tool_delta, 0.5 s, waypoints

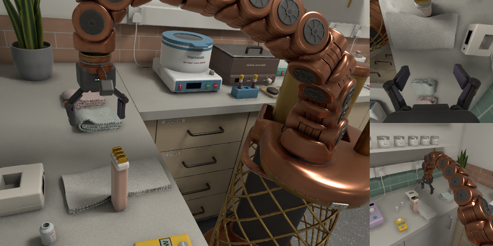R -160 323 535, 0 100 0, -87 0 -49, 96. Camera 472, 6 49 87, 99 -13 0

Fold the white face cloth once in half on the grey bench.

R526438491500500555500
